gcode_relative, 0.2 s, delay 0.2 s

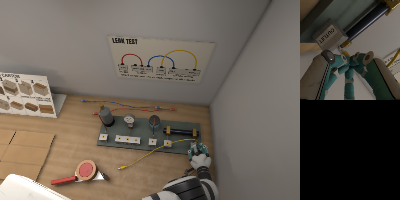R 604 -335 111, 86 30 -41, 42 5 91, 9, tips 0 -12 144, 9 -4 143, 9 8 144, -9 9 145, -9 -4 143. Base. Camera 235 -199 1069, 49 19 -85, 37 -93 0

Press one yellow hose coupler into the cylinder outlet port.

G91 G1 X-0.2 Y0.8 Z-1.4 A0.0 B0.0 C0.0 S0.0
